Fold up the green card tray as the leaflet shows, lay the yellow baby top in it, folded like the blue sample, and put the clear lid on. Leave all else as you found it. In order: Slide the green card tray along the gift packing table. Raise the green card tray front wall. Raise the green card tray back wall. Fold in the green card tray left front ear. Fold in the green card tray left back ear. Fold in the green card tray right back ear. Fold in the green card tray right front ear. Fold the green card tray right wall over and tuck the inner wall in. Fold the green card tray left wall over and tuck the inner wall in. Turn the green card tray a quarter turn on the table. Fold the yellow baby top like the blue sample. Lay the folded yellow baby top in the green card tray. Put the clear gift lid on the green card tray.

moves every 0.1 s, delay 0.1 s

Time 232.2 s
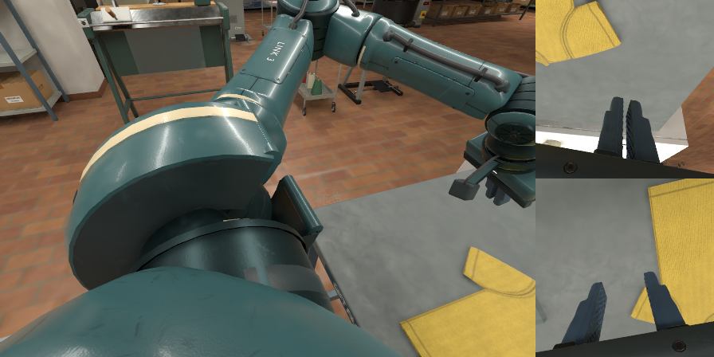C543 R604580216500600501471499596040e588542143 L600577323552584516480494598006e513517358 E572543

E496500
E480500
E452500
E419500
E388501
E365501
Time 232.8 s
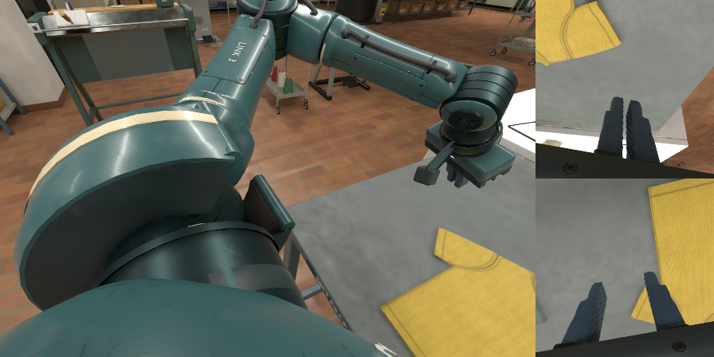C543 R605580240500600501450499587040e606542166 L578577344547584527459494591006e485517359 E559543

E352501
E351501
E360501
E379501
E408501
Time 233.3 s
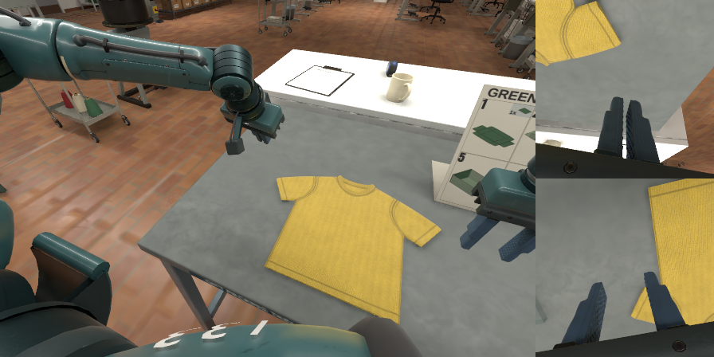C543 R575580308500600501406499534040e623542251 L487577370519584551410494543006e407517321 E519543

E443500
hold
hold
hold
hold
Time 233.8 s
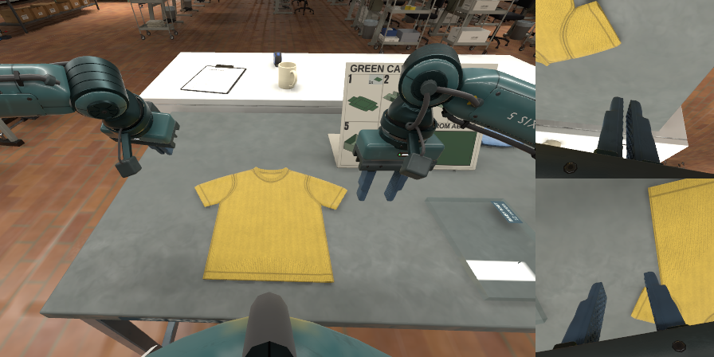C543 R547580329499600501400499502040e611542291 L444577359502584554401494512006e383517287 E500543

hold
hold
R497503507500500500504 L508503495498500500538
R493507514 L518507489496499500500
R488512522 L528511484494499500500
R484516527 L534514480493499500500
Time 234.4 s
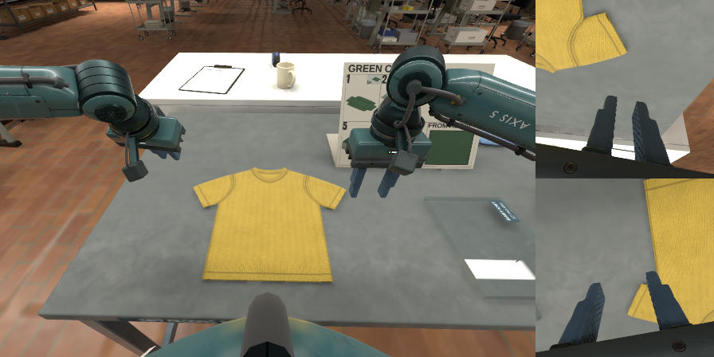C543 R544582335499600501400499502044e607543295 L450580355501587550401495511027e387516291 E500543

R483518529 L537516478492499499500e526496522
R484518530 L539518478491498499500
R485517530 L540517479491498499500
R484516531 L540517478492499500500
R484516530501501500500 L539516478492499500500
